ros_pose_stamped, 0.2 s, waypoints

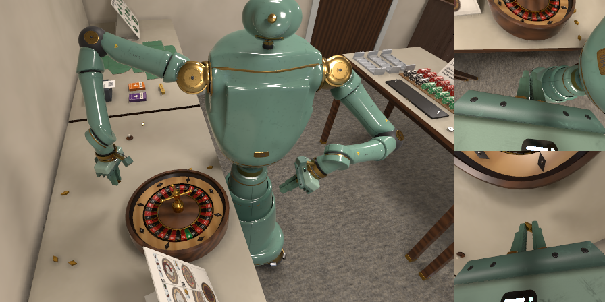R 182 -539 950, 0 -1 -100, 95 -30 0, 13. L 310 45 987, -9 -65 -75, -99 15 0, 4. Base. Camera 913 -245 1754, -72 11 -68, 12 99 3
right_pose: {position: {x: 0.1819, y: -0.5390, z: 0.9498}, orientation: {x: 0.807, y: 0.590, z: -0.004, w: 0.002}}
right_gripper: {position: 0.0128}
left_pose: {position: {x: 0.3101, y: 0.0445, z: 0.9871}, orientation: {x: 0.611, y: -0.709, z: 0.232, w: 0.265}}
left_gripper: {position: 0.0045}
base: {forward: 0.0000, left: 0.0000, turn_left: 0.000}

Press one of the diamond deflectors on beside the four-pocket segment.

right_pose: {position: {x: 0.2288, y: -0.4843, z: 0.9498}, orientation: {x: 0.883, y: 0.469, z: -0.001, w: 0.001}}
right_gripper: {position: 0.0000}
left_pose: {position: {x: 0.3106, y: 0.0445, z: 0.9865}, orientation: {x: 0.611, y: -0.709, z: 0.232, w: 0.265}}
left_gripper: {position: 0.0072}
base: {forward: -0.0002, left: 0.0000, turn_left: 0.000}
